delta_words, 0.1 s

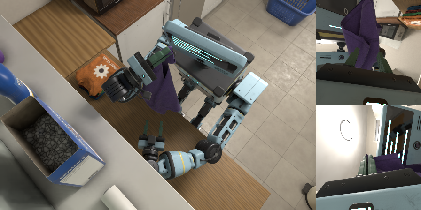R 39 574 431, 81 -30 51, 35 94 -2, 3. L 0 934 305, 11 11 99, -99 0 11, 53. Base. Camera 2134, 2 92 39, 100 -2 0

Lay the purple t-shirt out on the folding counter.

R right 0 open 2 L left 2 up 2 away 18 cw 2 close 4 B500500500
